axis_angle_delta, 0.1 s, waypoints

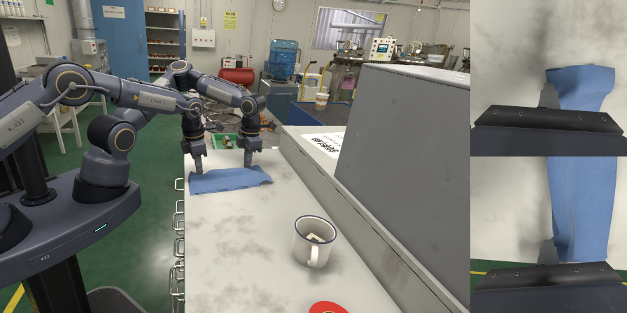R 256 382 16, 8 11 -99, 81 -58 0, 0. L 359 526 15, 0 0 -100, 81 -58 -1, 0. Camera 790 -213 456, -50 75 -43, 82 57 6

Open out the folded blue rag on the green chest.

right position: 0.0 -0.1 0.0
left position: 0.0 0.0 0.0
